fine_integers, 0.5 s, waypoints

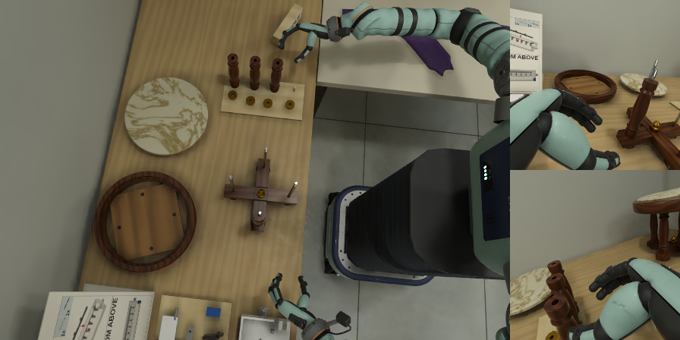R 521 -384 936, 54 65 -53, 77 -64 0, 46, tips 13 10 105, 18 69 105, 3 68 105. L 472 214 932, 3 -82 -58, -100 -3 0, 37, tips 13 -15 105, 17 -64 105, 4 -64 105. Base. Camera 572 194 1841, 1 -25 -97, -99 -10 2
52143,-38435,93627,-22060,-10302,-12259,4631,1252,980,10469,1798,6893,10503,296,6849,10479,47194,21431,93171,16751,-16296,8699,3672,1283,-1450,10454,1738,-6378,10516,370,-6386,10529,0,0,0

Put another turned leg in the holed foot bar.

52038,-38426,91789,-22112,-10263,-12257,4597,1238,991,10469,1795,6897,10500,301,6783,10549,47164,21444,93181,16744,-16291,8706,3701,1294,-1429,10455,1735,-6314,10510,375,-6372,10524,3,6,2
